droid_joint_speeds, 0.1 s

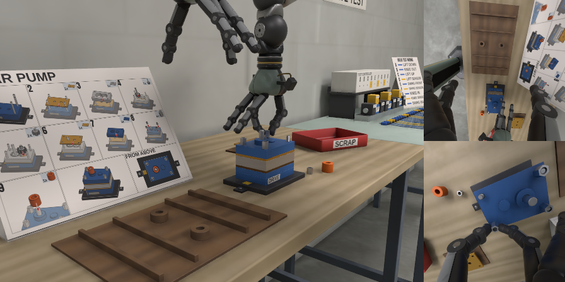R joints 85 16 -111 94 -67 -7 97, 476 -45 114, 1 1 -100, 31 95 1, 9, tips 0 -13 145, 23 104 128, 0 14 145, -23 103 128. L joints 112 54 -113 127 -79 7 -19, 426 254 292, 0 0 -100, 100 0 0, 126, tips 0 76 145, 23 -103 129, 0 -74 147, -23 -103 129. Torso joints 926. Base. Camera -32 737 287, 65 -73 -21, -75 -66 -1

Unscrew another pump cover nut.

[0.18, -0.09, -0.25, 0.05, 0.20, 0.11, -1.93, 1.00, 0.000, 0.000, 0.000, 0.000, 0.000, 0.000, 0.000, 0.000, 0.000, 0.000, 0.000, 0.000, 0.00, -0.01, 0.00, 0.00, 0.00, 0.00, 0.01, 0.00, 0.000, 0.000, 0.000, 0.000, 0.000, 0.000, 0.000, 0.000, 0.000, 0.000, 0.000, 0.000, 0.000, 0.000, 0.000, 0.00]
